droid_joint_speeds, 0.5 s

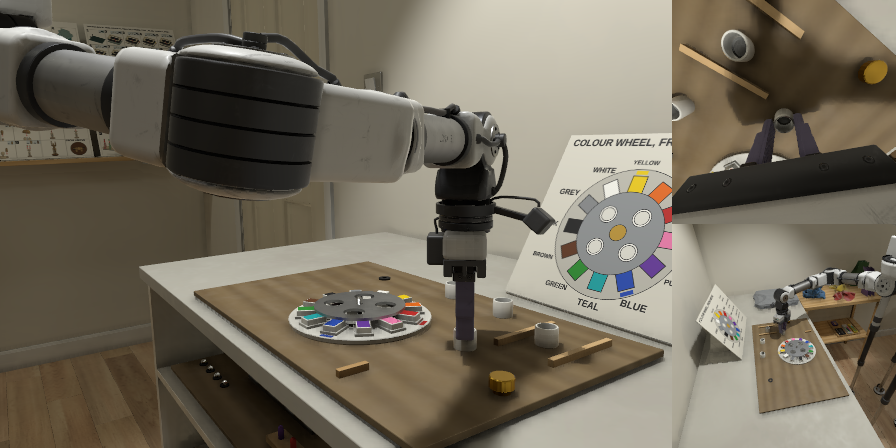R joints 69 79 -94 101 79 -88 74, 723 -153 42, 0 0 -100, -66 -75 0, 27. Torso joints 653. Base. Camera 285 -664 273, 45 88 -15, 89 -46 -3

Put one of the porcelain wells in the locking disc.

[0.00, 0.06, 0.07, 0.15, 0.08, -0.08, 0.13, 1.00, 0.000, 0.000, 0.000, 0.000]
